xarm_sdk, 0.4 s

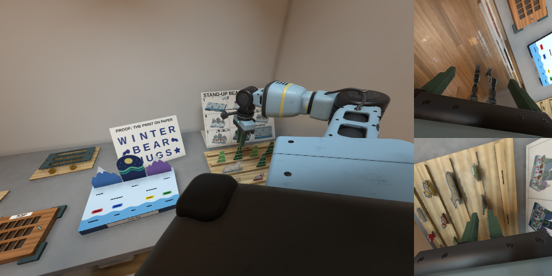R 243 -663 124, 1 1 -100, 65 -76 0, 20. L 493 125 331, 0 0 -100, 0 -100 0, 110. Base. Head -63 34. Camera 119 -79 536, 37 -74 -56, -89 -45 0
right.set_servo_cartesian([242.5, -663.5, 124.1, -180.0, -0.9, 40.6])
right.set_gripper_position(152)
left.set_servo_cartesian([493.4, 124.6, 330.7, 179.9, -0.1, 0.0])
left.set_gripper_position(850)
base.move(0.0, 0.0, 0.0)
head.move(-63.4, 34.0)

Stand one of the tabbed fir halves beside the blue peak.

right.set_servo_cartesian([243.1, -663.8, 117.6, -180.0, -0.8, 40.2])
left.set_servo_cartesian([493.6, 124.6, 330.8, 179.9, -0.1, 0.0])
